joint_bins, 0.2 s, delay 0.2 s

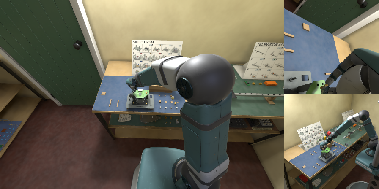R joints -37 22 116 3 -19, 493 332 128, 17 -12 -98, 61 79 1, 0, tips 15 37 123, 16 57 125, 6 44 67. Torso joints 571. Base. Head 10 53. Camera 13 187 729, 59 11 -80, 18 -98 0

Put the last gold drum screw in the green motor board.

128 128 128 128 128 0 128 128 128 128 128 128 128 128 128 128 128 128 128 128 128
